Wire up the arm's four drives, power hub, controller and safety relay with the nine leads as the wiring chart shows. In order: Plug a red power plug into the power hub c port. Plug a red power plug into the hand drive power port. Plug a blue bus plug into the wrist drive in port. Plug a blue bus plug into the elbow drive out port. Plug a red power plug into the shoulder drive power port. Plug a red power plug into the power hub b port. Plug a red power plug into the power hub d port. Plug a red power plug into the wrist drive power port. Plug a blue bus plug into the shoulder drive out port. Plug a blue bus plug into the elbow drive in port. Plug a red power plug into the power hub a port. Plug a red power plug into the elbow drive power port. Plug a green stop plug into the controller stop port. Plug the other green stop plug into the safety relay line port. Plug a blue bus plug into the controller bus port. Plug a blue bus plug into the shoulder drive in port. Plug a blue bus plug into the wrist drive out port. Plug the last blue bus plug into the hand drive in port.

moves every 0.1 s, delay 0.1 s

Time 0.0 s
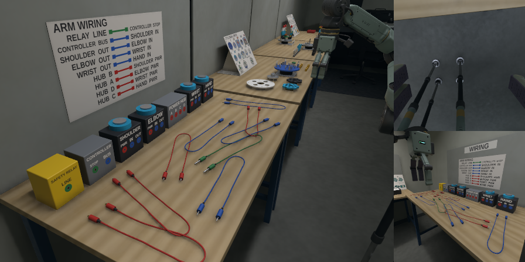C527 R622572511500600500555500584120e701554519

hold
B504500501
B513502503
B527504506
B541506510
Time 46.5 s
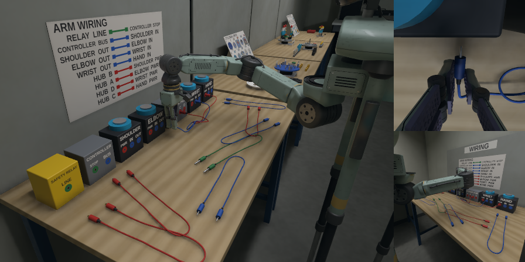C527 R475622501500600500546500589012e556574538

hold
hold
hold
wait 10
R496500502500496500500
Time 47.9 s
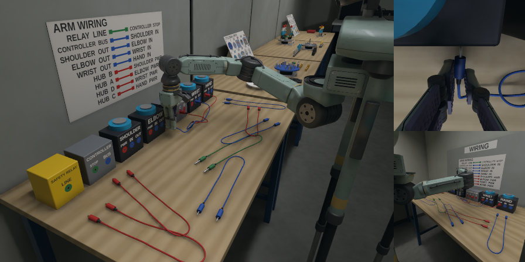C527 R475622501500600500547500589012e556574538

R493501504500493500500
R492502504500494500500
R493501503
R494500503
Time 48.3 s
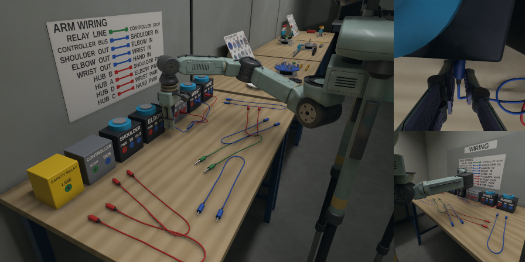C527 R472623502500600500541500591012e555575537

R493500503
R492501503
R491501504
R491501504501500502500
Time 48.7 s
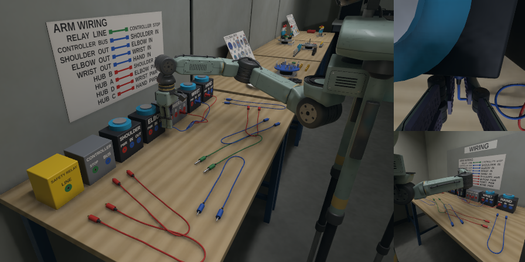C527 R470623504500600500540500592012e553575536

R490501504
R492501503
hold
R496501501
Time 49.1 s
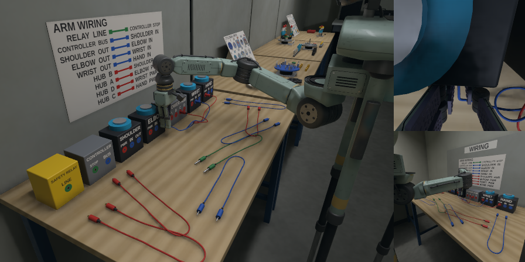C527 R469623504501600500540500591012e552575535

R499501500500500501500e504498502
R500501500e502497501
hold
hold
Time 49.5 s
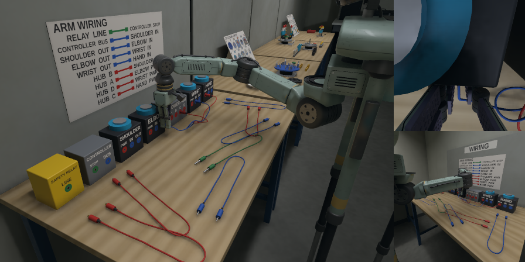C527 R469623504500600500541500591012e552574535

R499501500500499500517
hold
hold
hold
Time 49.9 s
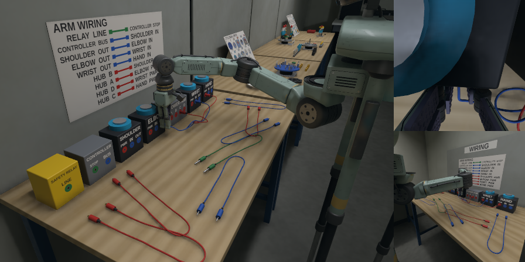C527 R468623504500600500540500592019e552574535

hold
hold
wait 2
R505493496
R509485490
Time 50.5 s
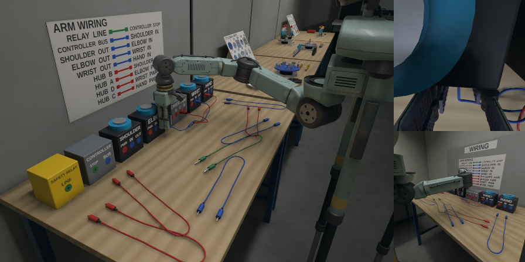C527 R468623504500600500540500592030e552574535

R510476477500503500500
R506474463500505500500e493483490
R496483450500508500500e481486481
R486494446500511500500e472492474
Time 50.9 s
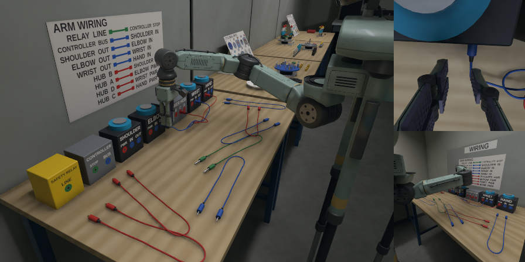C527 R472615495500600500543500590030e552570534

R480501444499512500500e467496468
R478503444499512500500e467498465
R476504445500512500500e467500461
R474505445500513500500e468499457
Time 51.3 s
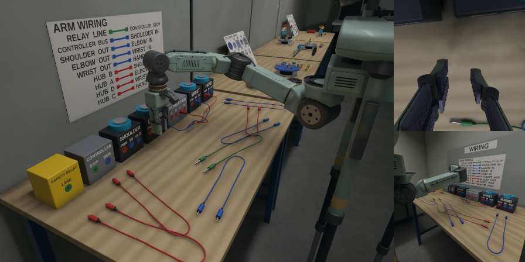C527 R465614472500600500557500582030e539567521

R474504444500512501500
R474502442500511501500
R476505444500508501500
R479510449500505501500e479505451
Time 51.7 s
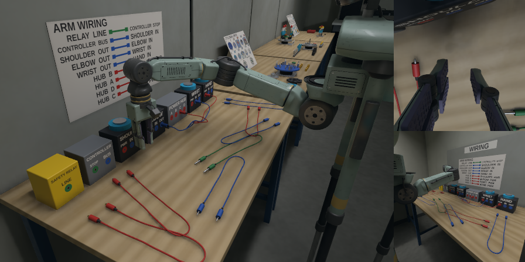C527 R454615449501600500571500571030e526568501

R484512462e487505464
R489508476500501501500e492503475
R495504490
hold
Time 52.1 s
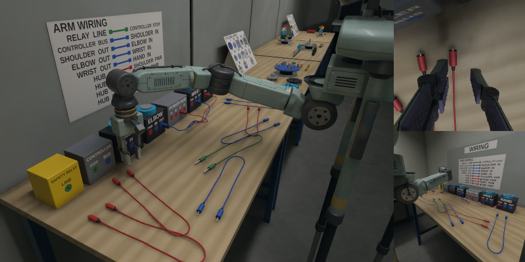C527 R447619432501600501574499567030e519570484

hold
R500500500
hold
R499504500
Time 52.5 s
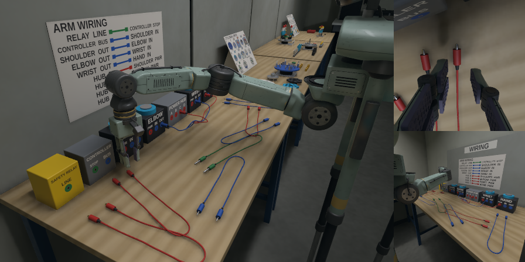C527 R447619431500600500574500567030e519570484

R499510500499499500500
R499520499
R499528497500499500500
R498528497
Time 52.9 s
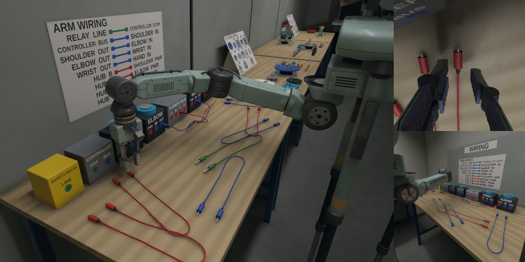C527 R447625431500600499573500568030e519572484

R498520498
R499511499
hold
hold
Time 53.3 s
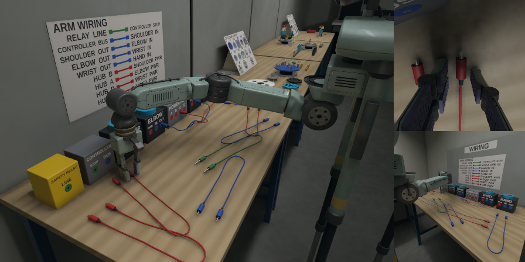C527 R446632430500600500573500568030e518577484

R500500500
hold
R500500500500500500470
hold
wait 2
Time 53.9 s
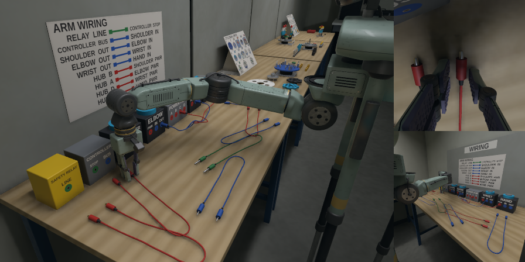C527 R446632430500600500573500568022e518577484

hold
hold
hold
hold
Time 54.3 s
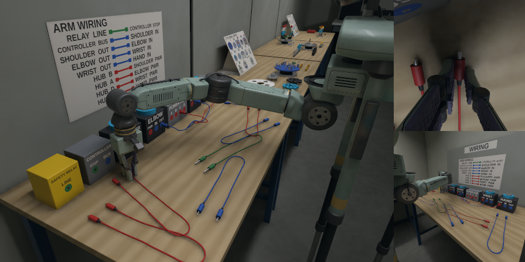C527 R446632430500600500573500568012e518577484

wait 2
R500491500
R500480501500499500500e501488497
R503466506500496500500e504480502
R508460514500491500500e507478511
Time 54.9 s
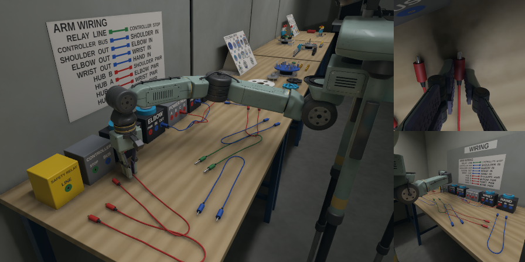C527 R446628430500600500573500568012e518575484

R513471529500483500500e512484528
R514490540500476499500
R503506540500480499500
R490514530500488499500
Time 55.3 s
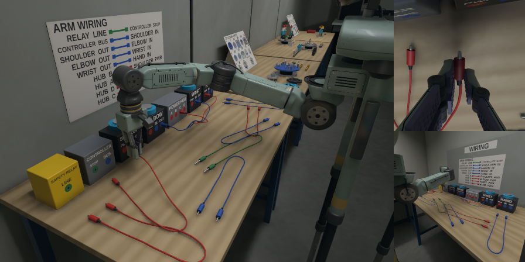C527 R450617441499600500556501583012e523569494

R486515519
R490510509
R495504504
R498501501
